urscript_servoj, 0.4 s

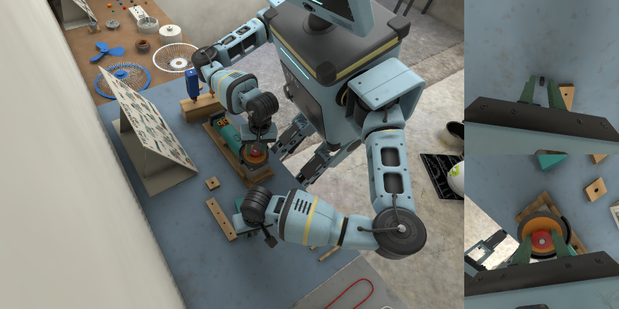R joints 100 -5 -84 103 76 -99 33, 322 113 115, 1 2 -100, 96 -29 0, 39. L joints 94 65 -87 112 -104 79 -48, 439 336 24, 0 0 -100, 99 -11 0, 25. Torso joints 425. Base. Camera 633 588 861, -25 -54 -81, -92 39 3
servoj([1.7432, -0.0939, -1.4714, 1.7902, 1.3312, -1.7300, 0.5764]) # right
rq_move(166) # right
servoj([1.6431, 1.1267, -1.5234, 1.9504, -1.8238, 1.3754, -0.8385]) # left
rq_move(197) # left
set_torso([0.425])
set_base([0.000, 0.000, 0.0000])

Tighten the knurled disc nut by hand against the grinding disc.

servoj([1.6959, -0.0938, -1.4451, 1.7946, 1.3019, -1.7706, 1.0052]) # right
rq_move(176) # right
servoj([1.6439, 1.1269, -1.5230, 1.9522, -1.8240, 1.3766, -0.8370]) # left
